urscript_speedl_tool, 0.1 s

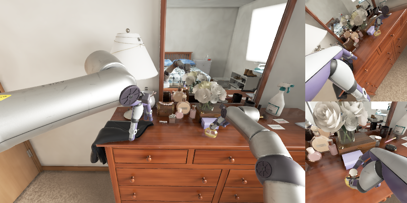R 372 473 673, -46 82 32, 63 5 77, 6, tips 17 30 136, 24 72 138, 5 31 79, -11 28 71. L -42 281 399, 0 100 0, -38 0 -92, 106, tips 17 12 136, 28 -115 137, 6 -116 138, -18 -116 134. Camera 561, 0 42 91, 100 0 0

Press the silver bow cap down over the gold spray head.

speedl(in_tool([0.001, 0.002, -0.008, 0.00, 0.00, 0.00]), a=5) # right
rq_move(255) # right
set_thumb([0.000, 0.000, 0.000]) # right
set_index([0.000, 0.000, 0.000]) # right
set_middle([0.000, 0.000, 0.000]) # right
set_ring([0.000, 0.000, 0.000]) # right
speedl(in_tool([0.000, 0.000, 0.000, 0.00, 0.00, 0.00]), a=5) # left
rq_move(0) # left
set_thumb([0.000, 0.000, 0.000]) # left
set_index([0.000, 0.000, 0.000]) # left
set_middle([0.000, 0.000, 0.000]) # left
set_ring([0.000, 0.000, 0.000]) # left
